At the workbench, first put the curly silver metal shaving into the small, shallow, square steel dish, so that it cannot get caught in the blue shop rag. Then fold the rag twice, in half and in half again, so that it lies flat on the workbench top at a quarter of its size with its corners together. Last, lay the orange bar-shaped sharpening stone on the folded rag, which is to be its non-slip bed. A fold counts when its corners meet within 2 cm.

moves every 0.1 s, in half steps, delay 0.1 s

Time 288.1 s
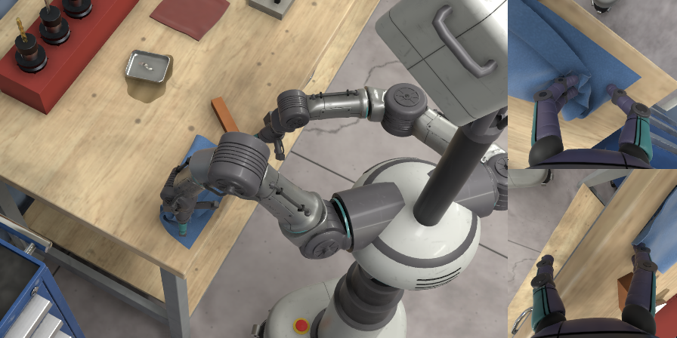C561 R521856458464593495410464474083t500450596i508549597m492549597e592814460 L483850413500600504496504400030t500521596i508480597m492479596e508759400

L502498512493500501500
L501498513
L502502512500500500500
L501506507
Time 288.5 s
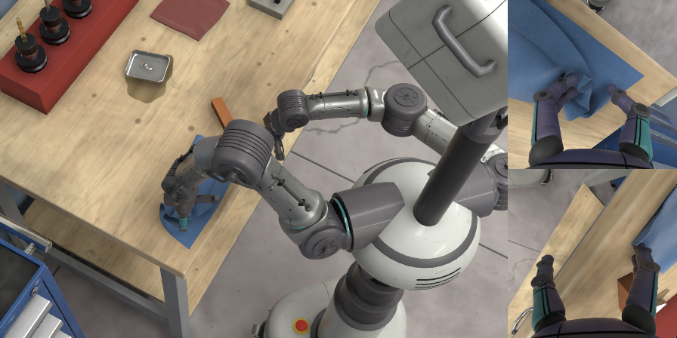C561 R521856458464593495410464474083t500450596i508549597m492549597e592814460 L483850416500600500496500400030t500521596i508480597m492479596e509759404

L502506496
L499502482
Ri500497501 L498500469
L497500460
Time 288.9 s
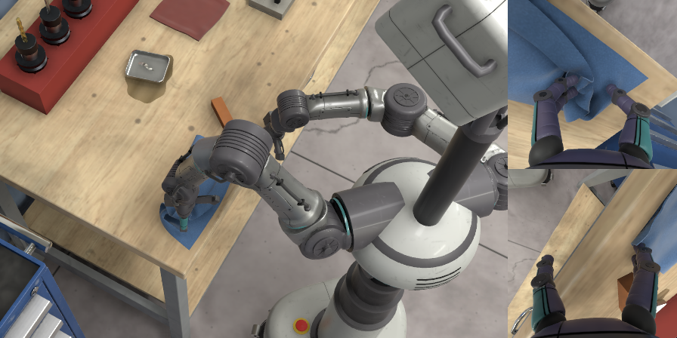C561 R521856458464593495410464474083t500450596i508549597m492549597e592814460 L483851415500600500496500400030t500521596i508479597m492479596e508760403

L497500455
L495500455
L497494460i500501500
L498482469e513488486
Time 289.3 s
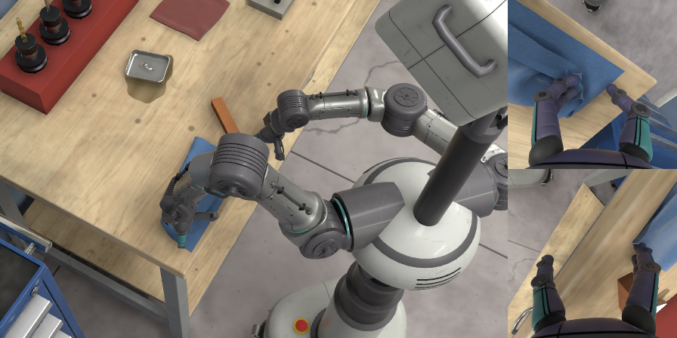C561 R521856458464593495410464474083t500450596i508549597m492549597e592814460 L482851404500600500496500400031t500521596i508479597m492479596e507759395

L494468482500498500500e524482499
L491458496500496500500e529482508
L483454515500492500500e527486522
Ri500497502 L473458534500488500500e520494541
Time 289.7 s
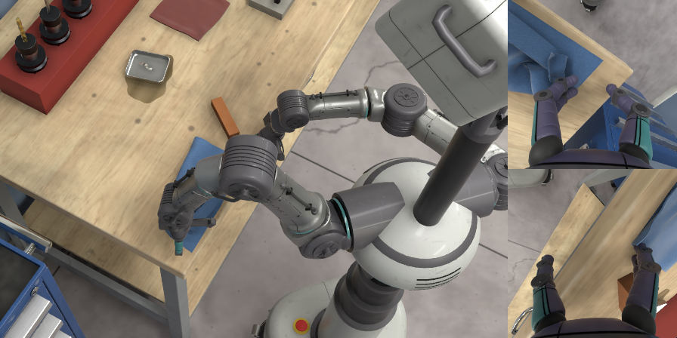C561 R521856458464593495410464474083t500450596i508549597m492549597e592814460 L480843401500600500498500400030t500521596i508480597m492479596e513755397

L467470547500486500500e508506553
L467488553500488500500e495516552
L472500551500492500500
L480506542500494500500
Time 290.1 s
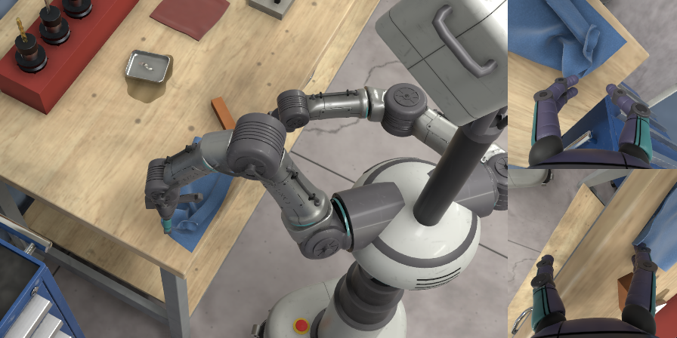C561 R521856458464593495410464474083t500450596i508549597m492549597e592814460 L473838412500600500508500400030t500521596i508480597m492479596e513757407

L489506526500496500500
Ri500497501 L495504511
hold
hold
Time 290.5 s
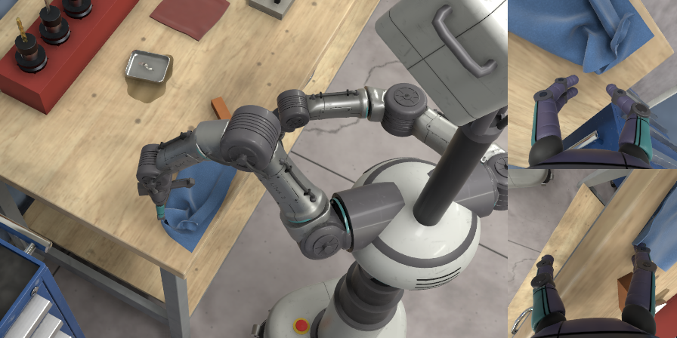C561 R521856458464593495410464474083t500450596i508549597m492549597e592814460 L471839417500600500510500400030t500521596i508480597m492479596e512759410

hold
R501504498i500497501 L502502501500482500500
R501506498 L501504503500462500500
Ri500496501 L502506505500450500500
R500504500 L501508507500444500500
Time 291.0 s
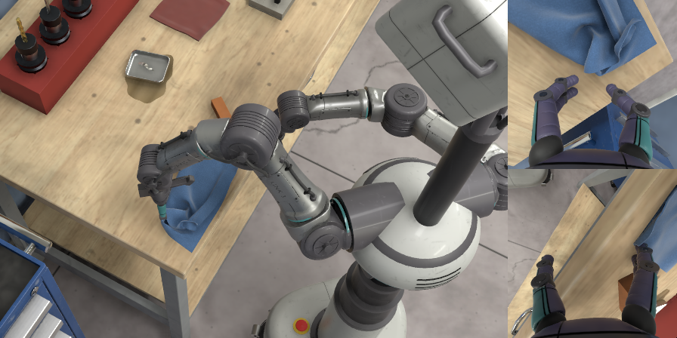C561 R521857458464593495411464474083t500450596i508551596m492549597e592815460 L471840417500600500529500404030t500521596i508480597m492479596e512760413

Ri500494502 L501508507500442500500
L501508507500442500500
Ri500493502 L502508505500448500500
L502506505502458501500
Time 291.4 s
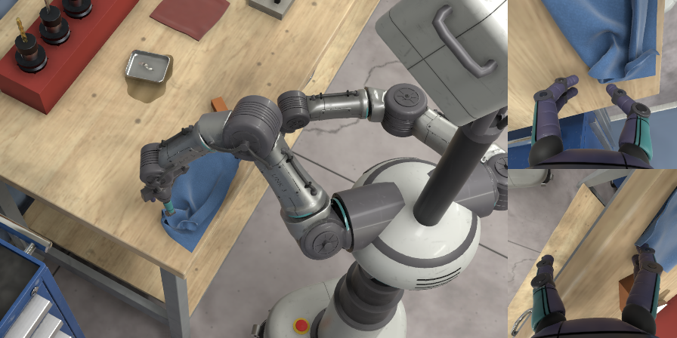C561 R521857458464593495411464474083t500450596i508551596m492549597e592815460 L472842419500600500567500426030t500521596i508480597m492479596e513762418

Ri500492503 L501502503500476500500
L500500500500492500500
Ri500491503
Ri500491504
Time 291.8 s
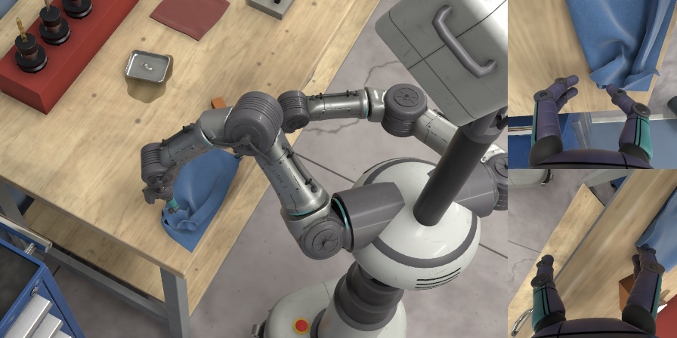C561 R521857458464593495411464474083t500450596i508551595m492550597e592815460 L472843419500600500578500437030t500521596i508480597m492479596e513763419

L500500500500504500500t500498500i500502500m500501500
Ri500490504 L503502499499518497500t500496500i500504500m500504500
L503504499497532497500t500496500i500504500
Ri500489504 L503504499497544497500t500499500i500501500m500502500
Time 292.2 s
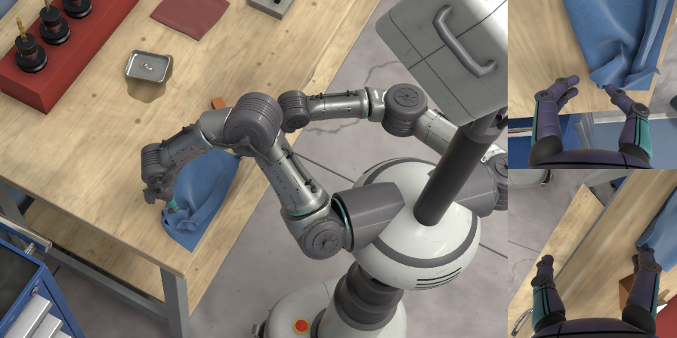C561 R521857458464593495411463474083t500450596i508551596m492550597e593815460 L472843419501600500571499430026t500519596i508482597m492481596e513763418

R500502500 L503504499497554497500t500495499i500505499m500503500
Ri500489504 L503506499494556498500t500499500i500501500m500501500e496502498
Ri500489504 L504508500494556498500t500498500i500502500m500501500
Ri500489504 L504510500492556499500t500501500i500499500
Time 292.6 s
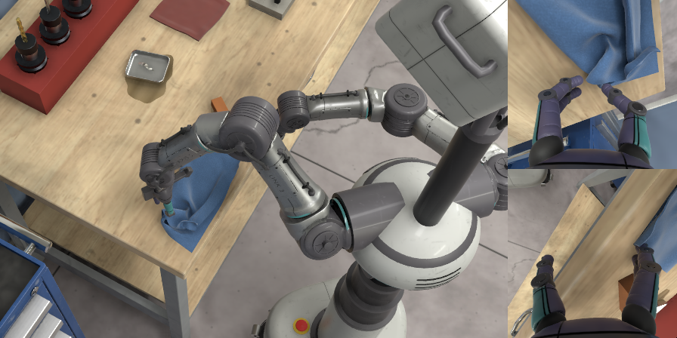C561 R521857458463593495411463474083t500450596i508551596m492550597e593815460 L473844419502600496543496410020t500515596i508485597m492483596e512763417

Ri500488504 L504512500490552498500t500501500
L504516500490542498500
Ri500488504 L504518500489530500500
L503516499491516501500
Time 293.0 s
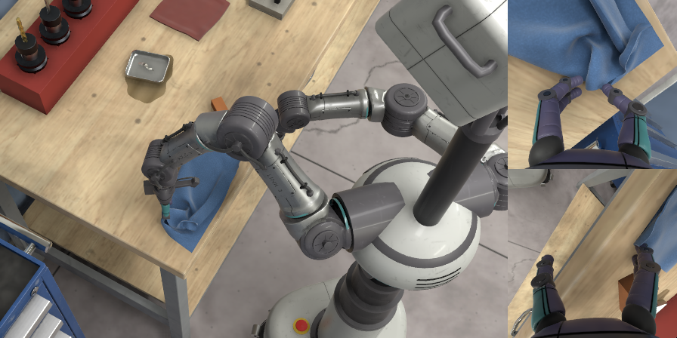C561 R521857458463593495411463474083t500450596i508550596m492550597e593815460 L474847419501599488503488401021t500516596i508484597m492483596e511764418

Ri500487504 L500514500496504500500
L500508500498500499500
hold
hold
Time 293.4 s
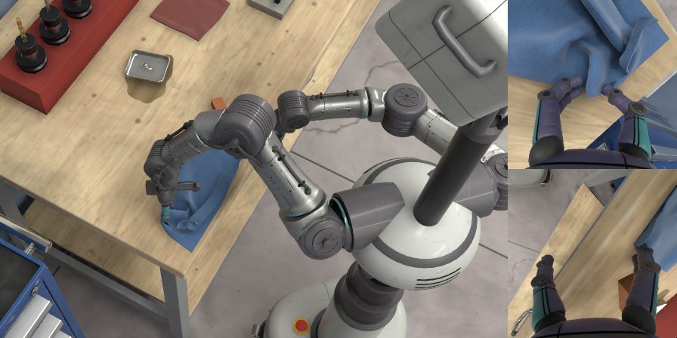C561 R521857458463593495411463474083t500450596i508550596m492549597e593815460 L474850418500599484499484401021t500517596i508484597m492483596e510766420

Lt500499500i500501500m500501500
Ri500487504 Lt500496500i500505500m500504500
hold
Ri500486504 Lt500496500i500505500m500504500
Lt500496500i500505500m500504500
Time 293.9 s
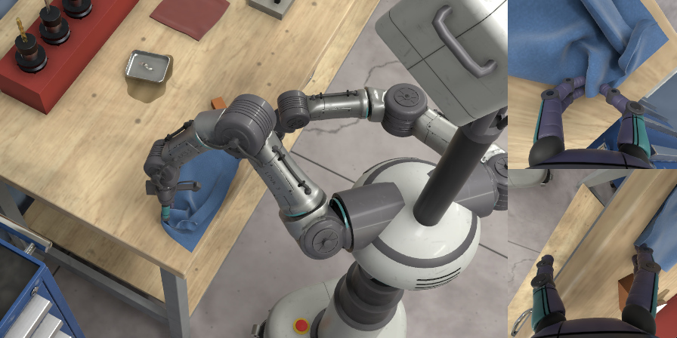C561 R521857458463593495411463474083t500450596i508550596m492550597e593815460 L474850418500599484499484401014t500513596i508489597m492487596e510766420

Lt500496500i500505500m500504500
Ri500486505 Lt500496500i500505500m500504500
Lt500496500i500505500m500504500
Lt500496500i500505500m500504500
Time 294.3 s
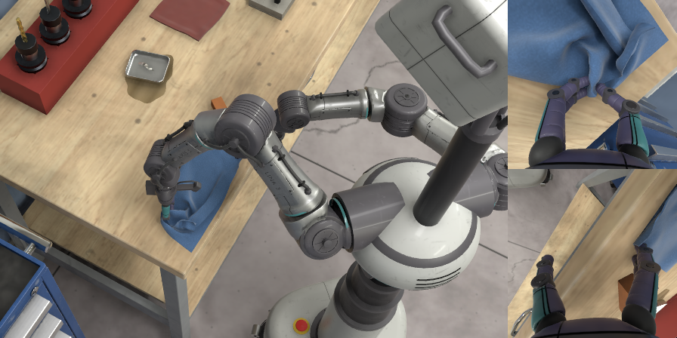C561 R521857458463593495411463474083t500450596i508550597m492550597e593815460 L474850418500599484499484401004t500508596i508494597m492491596e510766420

Lt500495500i500505500m500504500
Ri500485504 Lt500495500i500506500m500504500
Lt500495500i500506499m500505500
Lt500493499i500507499m500505500
Lt500496498m500506499
Lt500497498m500507499
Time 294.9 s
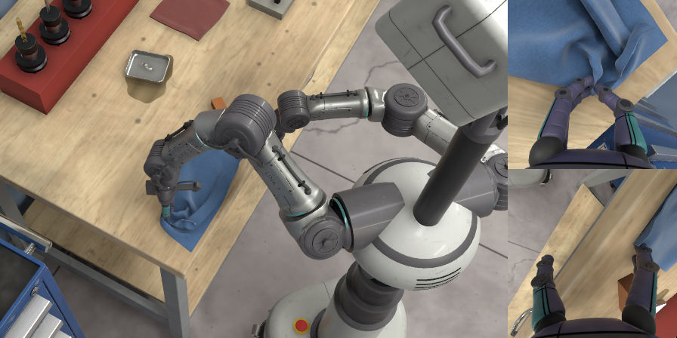C561 R521857458463593495411463474083t500450596i508550597m492550597e593815460 L474850418500599484499484401000t500506598i508496599m492495598e510766420

Lt500493497i500507497m500504498
Ri500485504 Lt500488495i500510495m500506497
Lt500484492i500513493m500509495
Lt500483492m500510495
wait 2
L501500498502500501500i500514493
L501500498504500500500
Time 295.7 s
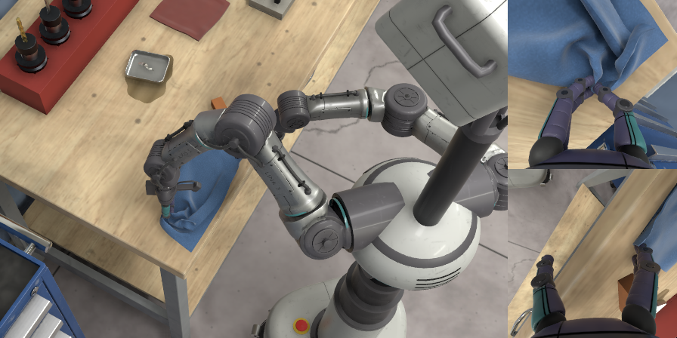C561 R521857458463593495411463474083t500450596i508550597m492549597e593815460 L474850418500599485499485401000t500506598i508497599m492497597e510766419

Ri500484504 L501498498506500500500
L500498500506500500500
L500498500504500500500
L500500500504500500500
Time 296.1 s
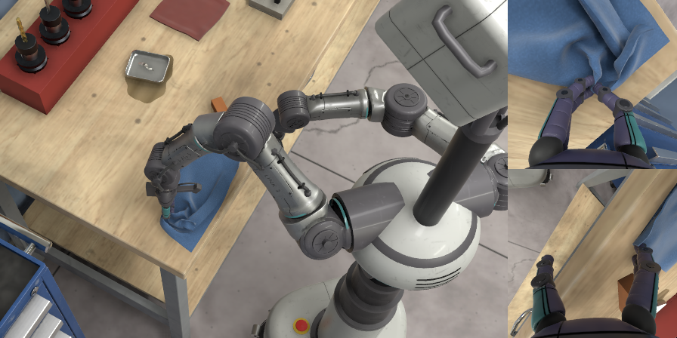C561 R521857458463593495411463474083t500450596i508549597m492550597e593815460 L474850418500599489499489401000t500506598i508497599m492497597e509765417

L500500500506500500500
L500498500506500500500
L501498498504500500500
L499498497504498500500
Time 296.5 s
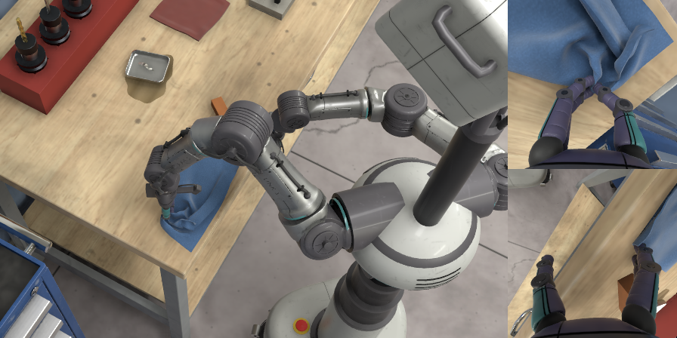C561 R521857458463593495411463474083t500450596i508549596m492550597e593815460 L474850418500600493499493400000t500506598i508497599m492497597e509764414

L494494498504488500500
Ri500485505 L493492497504476500500
L489490495506470500500
L487488495508472501500
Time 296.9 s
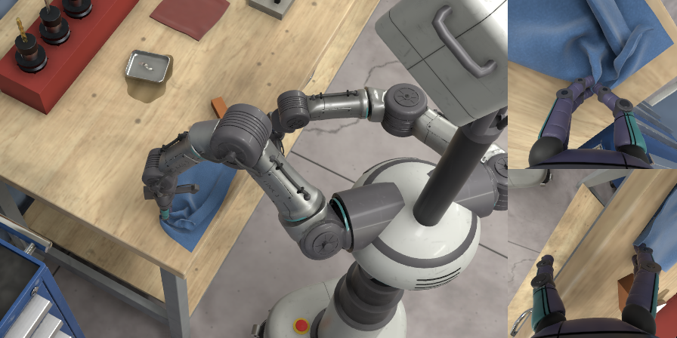C561 R521857458463593495411463474083t500450596i508550597m492550597e593815460 L473848418501600497511497401000t500505598i508497599m492497597e508763412

L493492497506482500500
Ri500484504
hold
hold
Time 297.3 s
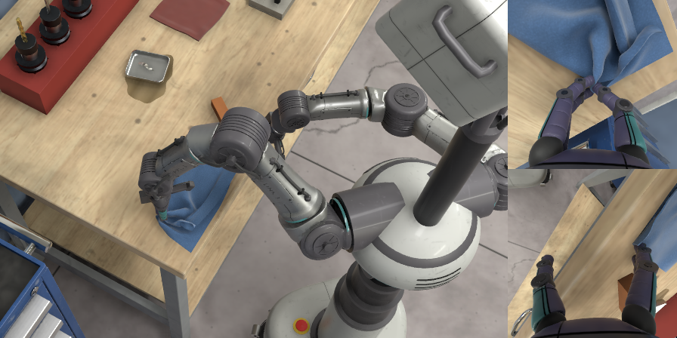C561 R521857458463593495411463474083t500450596i508549597m492550597e593815460 L471847417500600500522500403000t500505598i508497599m492497597e508763411

L494498498499490502500
L489498495499478502500
L485498494500468500500
L484498496500462500500
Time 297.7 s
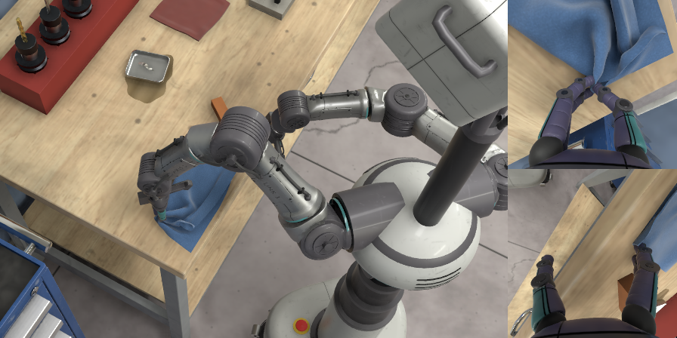C561 R521857458463593495411463474083t500450596i508549597m492550597e593815460 L470847416500600500533500406000t500505598i508497599m492497597e507764412

L484498496500462500500
L485500494500462500500
L485504494500460500500e495514517
L485506494500460500500
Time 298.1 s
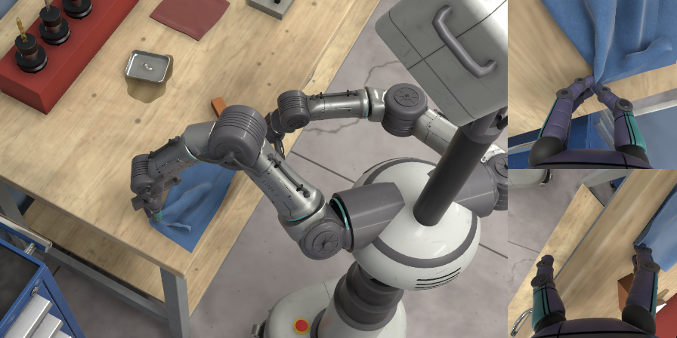C561 R521857458463593495411463474083t500450596i508549597m492550597e593815460 L466847415500600500560500420000t500505598i508497599m492497597e506766415

L488506493500464500500
L490508493500466500500
L492508494500470500500
L493506495500476500500
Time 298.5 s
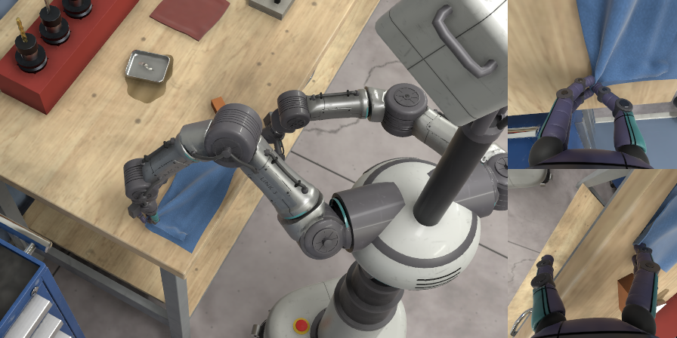C561 R521857458463593495411463474083t500450596i508549597m492550597e593814460 L464849414500600500579500439000t500505598i508497599m492497597e505769417

L496502498500486500500
hold
L500500500
hold
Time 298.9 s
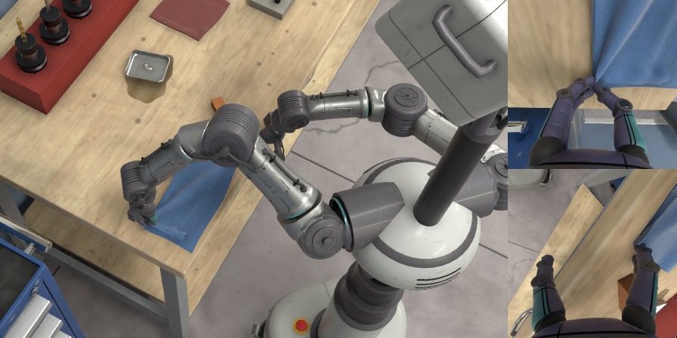C561 R521857458463593495411463474083t500450596i508549597m492550597e593814460 L463849413500600500584500446000t500505598i508497599m492497597e504769417

L501500498
L502500494
L505500493
L508502492
L510502491
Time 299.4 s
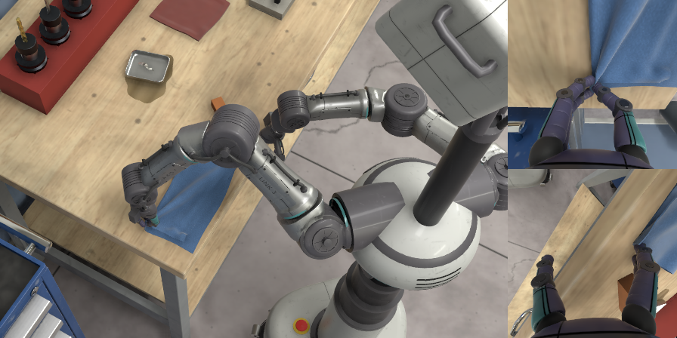C561 R521857458463593495411463474083t500450596i508549597m492550597e593814460 L464849412500600500584500446000t500505598i508497599m492497597e505769416

L510502491
L509504493
L508504492
L507504494
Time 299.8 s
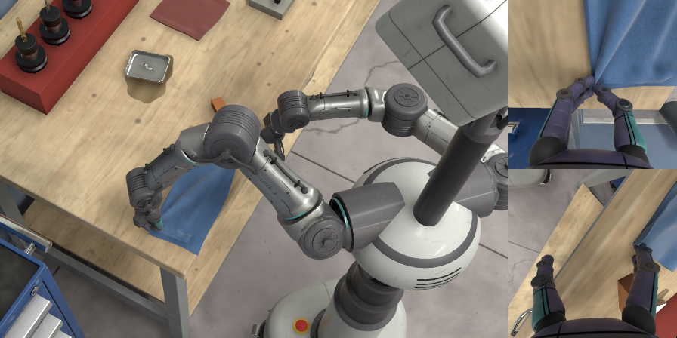C561 R521857458463593495411463474083t500450596i508549597m492550597e593814460 L466850410500600500584500446000t500505598i508497599m492497597e505768415

hold
hold
hold
L491496505
L481494509500502500500
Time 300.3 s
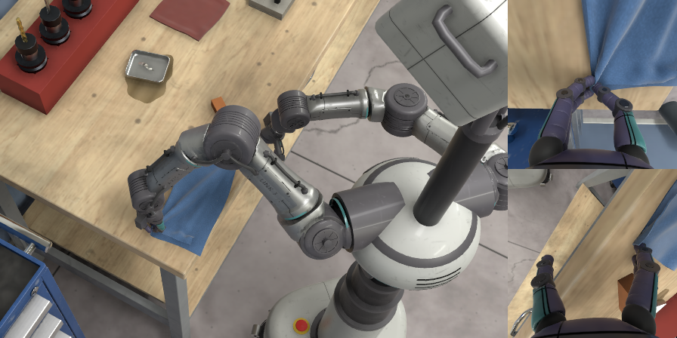C561 R521857458463593495411463474083t500450596i508549597m492550597e593814460 L466850410500600500584500446000t500505598i508497599m492497597e505768415

L475496513501508503500
L473500517502510505500
L478502517506510507500
L484502513508510508500
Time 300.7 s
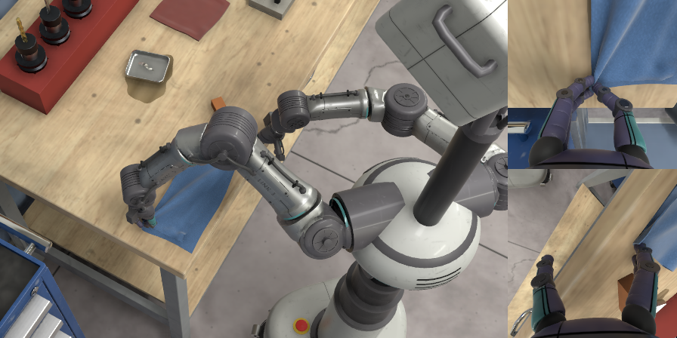C561 R521857458463593495411463474083t500450596i508549597m492550597e593814460 L461850413497600501581503442000t500505598i508497599m492497597e503770415

L491502507504506506500
hold
hold
hold
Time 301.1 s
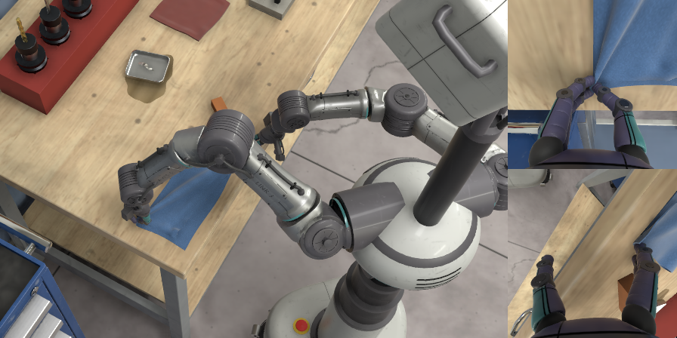C561 R521857458463593495411463474083t500450596i508549597m492550597e593814460 L459850415494600504579507439000t500505598i508497599m492498597e502770414

Ri500484505 Lt500487493i500511494m500507496
Lt500498497i500501497m500498499
Lt500510498i500489498m500488499
Lt500514499i500485498m500485500
Lt500514500i500485499m500486500
Ri500484504 Lt500507500i500491500m500492500
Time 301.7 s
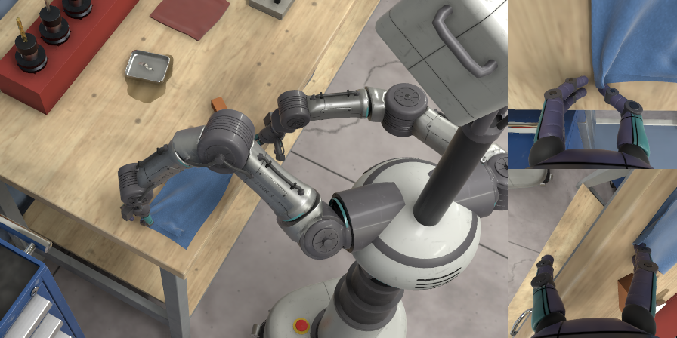C561 R521857458463593495411463474083t500450596i508549597m492550597e593814460 L459850415494600504579507439021t500517596i508485597m492485597e502770414

Li500497500m500497500
hold
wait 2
L498496499499500497500
L498492499498500495500
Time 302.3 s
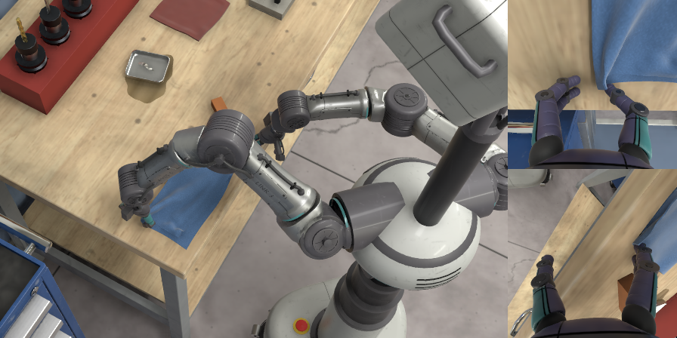C561 R521857458463593495411463474083t500450596i508549597m492550597e593814460 L459850415494600504579507439026t500519596i508482597m492482597e502770414

L501484498496504494500
L505472498494508493500
L518468494494516493500
L534470491497528497500
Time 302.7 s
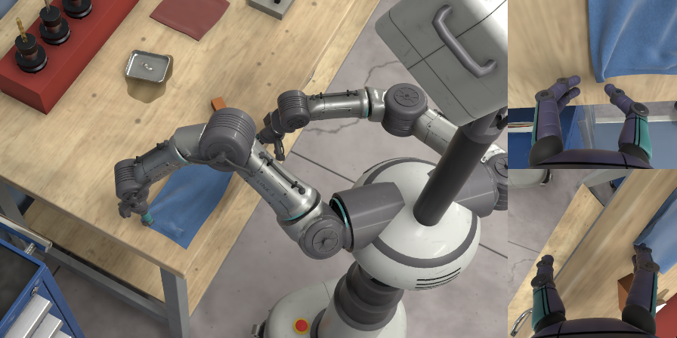C561 R521857458463593495411463474083t500450596i508549597m492550597e593814460 L460846414499600501576501435026t500519596i508482597m492482597e505768415

L545480486500536500500
L549492486500540500500
L547502487500538500500
L541508489500536500500
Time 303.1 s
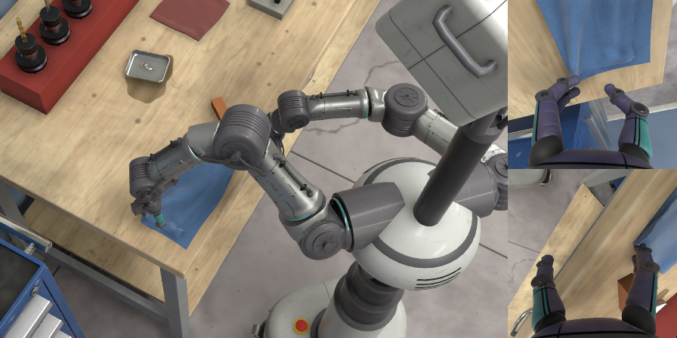C561 R521857458463593495411463474083t500450596i508549597m492550597e593814460 L470842411500600500555500417026t500519596i508482597m492482597e510760411

L537510490500532500500e511488489
L529510493500524500500
L519508495500516500500
hold
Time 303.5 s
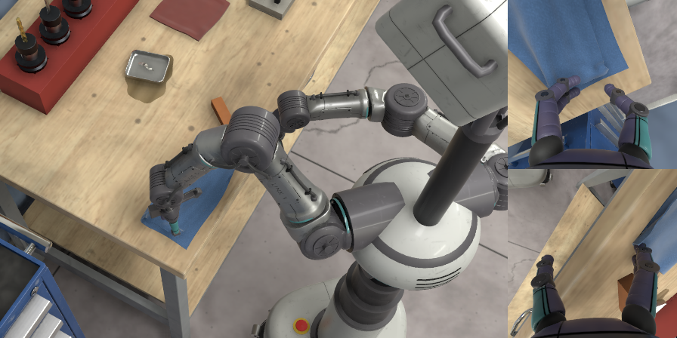C561 R521857458463593495411463474083t500450596i508549597m492550597e593814460 L477845409500600500536500407026t500519596i508482597m492482597e512758408

hold
hold
L501500498500514500500
L502502496500530500500
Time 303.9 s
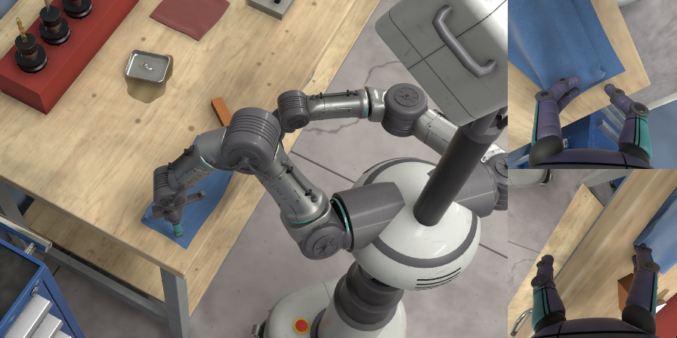C561 R521857458463593495411463474083t500450596i508549597m492550597e593814460 L478845409500600500533500406026t500519596i508482597m492482597e512758408

L500504494500542500500
L500506494500548500500
L502506494498550499500
L502508494498552499500
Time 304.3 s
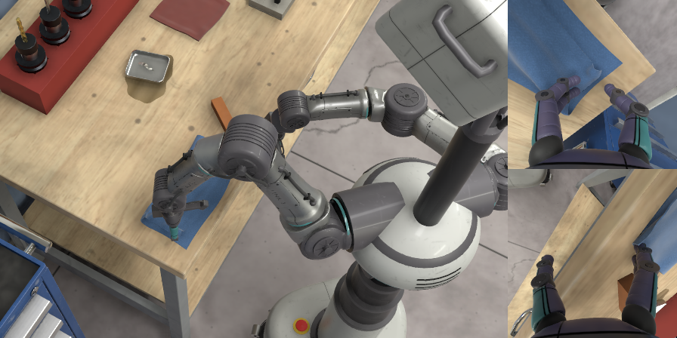C561 R521857458463593495411463474083t500450596i508549597m492549597e593814460 L478846408500600500501500400026t500519596i508482597m492482597e510758403

L502510494500552500500
L502512494500548500500
L502516496500536500500
L501520498503520499500
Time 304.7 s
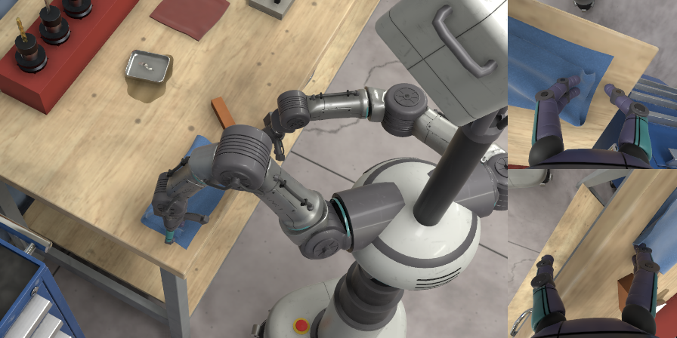C561 R521857458463593495411463474083t500450596i508549597m492550597e593814460 L478848407500600500467500406026t500519596i508482597m492482597e508759400

L500518500
L498510499
L500504500
hold
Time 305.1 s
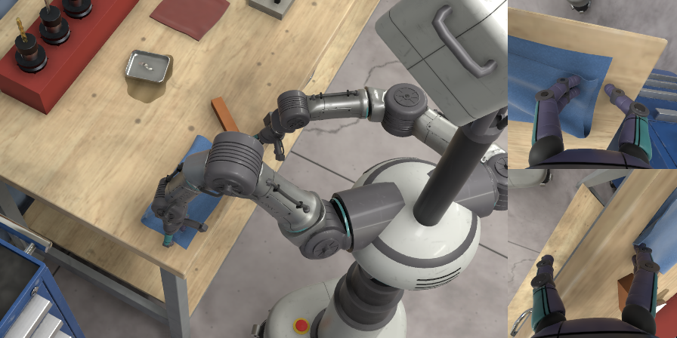C561 R521857458463593495411463474083t500450596i508549597m492549597e593814460 L478852407501600501459501409026t500519596i508482597m492482597e505761399

hold
L500500500497500501500t500498500i500501500m500502500
L501500503495500502500t500495500i500505500m500505500
Ri500485504 L502500505
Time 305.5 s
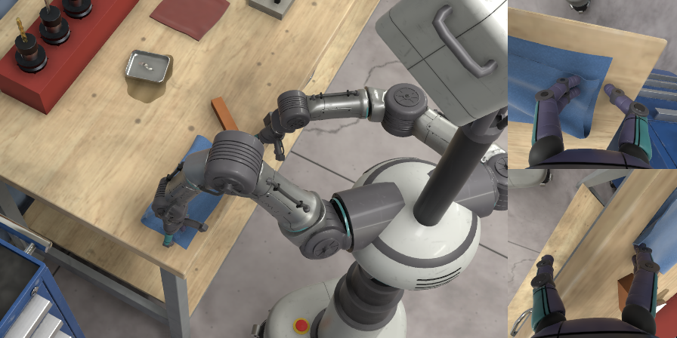C561 R521857458463593495411463474083t500450596i508549597m492549597e593814460 L478852407500600500459500409025t500518596i508482597m492482597e505761399

L502502505t500495500i500505500m500505500
L502502505t500495500i500505500m500505500
L502500505497500501500t500495500m500505500
L502500505t500495500i500504500m500505500
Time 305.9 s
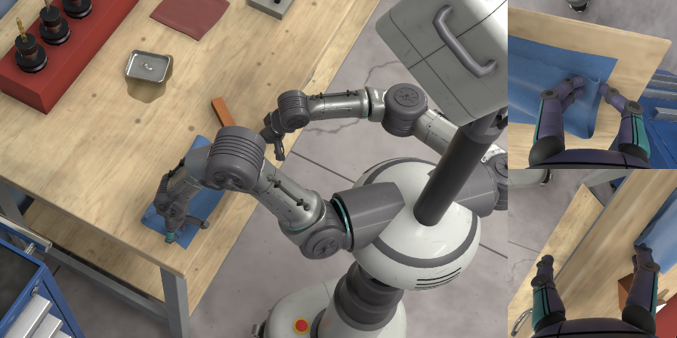C561 R521857458463593495411463474083t500450596i508549597m492549597e593814460 L479852408500600498459498409011t500511596i508489596m492489597e506761402

L502500505t500495500i500504500m500505500
Ri500484504 L502500505t500495500i500504500m500505500
Lt500495500i500504500m500505500
L501498503t500495500i500504500m500505500
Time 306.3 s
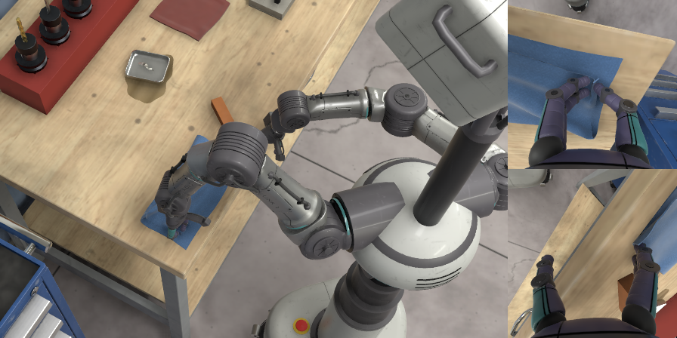C561 R521857458463593495411463474083t500450596i508549597m492550597e593814460 L479852409499600498459498409001t500506596i508493596m492494597e507761403

Lt500495500i500504500m500505500
Lt500494499i500505500m500506499
L500498500t500493499i500506500m500507499
L499494497503500499500t500497498i500507499m500507499
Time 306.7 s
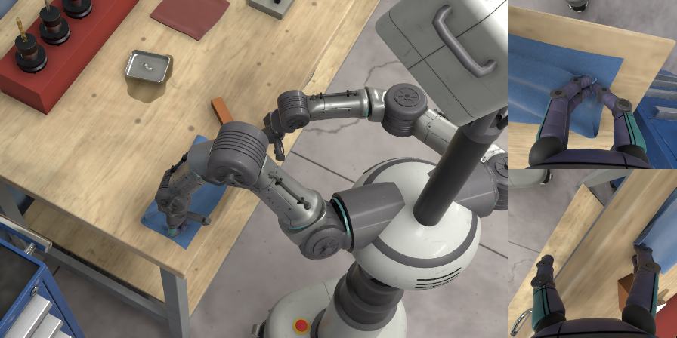C561 R521857458463593495411463474083t500450596i508549597m492550597e592814460 L479851409499600498459498409000t500504598i508494598m492495598e507760403

L500490496505498498500i500508499
L500486496503496499500t500492496i500506497m500507497
L502484496500494500500t500486494i500508496m500509495
L502488496500494500500t500481491i500511494m500512493
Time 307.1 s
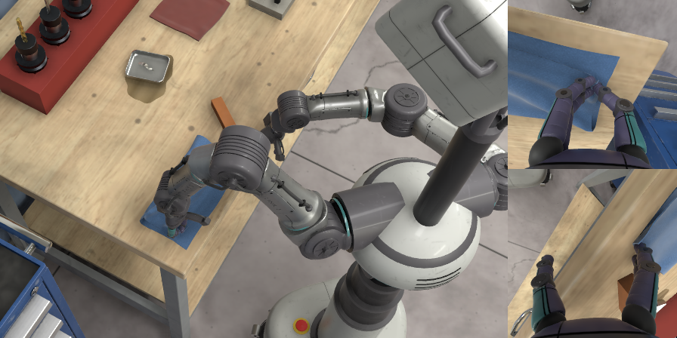C561 R521857458463593495411463474083t500450596i508549597m492550597e593814460 L479848408500600500461500408000t500505597i508497598m492497598e508759401

L501496498i500511494
hold
hold
hold
Lm500514493
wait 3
L503492499
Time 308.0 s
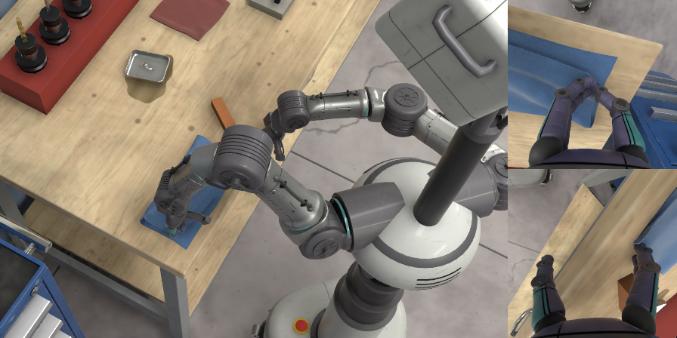C561 R521857458463593495411463474083t500450596i508549597m492550597e592814460 L480848408500600500463500407000t500502597i508497598m492496598e509758400

L508484497500498500500
L513482495502496501500
Ri500485505 L517484492502494501500
L516496487505494498500e510492491
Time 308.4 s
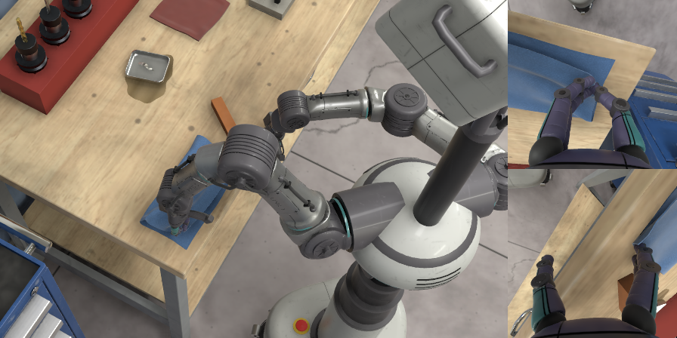C561 R521857458463593495411463474083t500450596i508549597m492549597e592814460 L482845407500600501464501407000t500502597i508497598m492496598e512756399

L516510487508494497500
L511518489510496496500
Ri500484504 L506520492513498495500
L500520494512498497500e478512480
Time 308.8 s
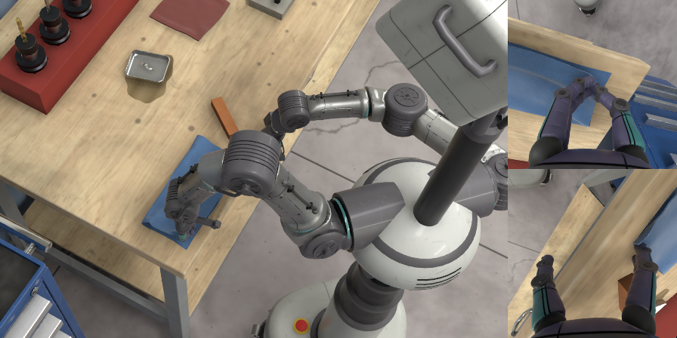C561 R521857458463593495411463474083t500450596i508550597m492549597e593814460 L484847405502600506468506406000t500502597i508497598m492496598e511756395

L499516497510500498500e485510494
L498508499
hold
hold
